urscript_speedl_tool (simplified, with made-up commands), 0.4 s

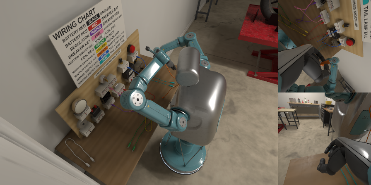R 249 1008 1085, 49 82 31, 43 8 -90, 11, tips 18 29 106, 18 66 107, 6 44 74. L 74 663 853, 18 8 98, 27 -96 3, 2, tips 19 -34 106, 18 -58 107, 6 -45 63. Base. Camera 1927, -5 78 62, 100 6 0

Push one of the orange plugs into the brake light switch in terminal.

right: speedl(in_tool([0.000, 0.000, 0.000, 0.00, 0.00, 0.00]), a=5)
right: rq_move(226)
right: set_thumb([0.000, 0.000, 0.000])
right: set_index([0.000, 0.000, 0.000])
right: set_middle([0.000, 0.000, 0.000])
left: speedl(in_tool([0.028, -0.144, -0.050, 0.19, 0.04, -0.07]), a=5)
left: rq_move(255)
left: set_thumb([0.000, 0.000, 0.000])
left: set_index([-0.002, -0.002, 0.000])
left: set_middle([0.000, 0.000, 0.000])
set_base([0.000, 0.000, 0.000])
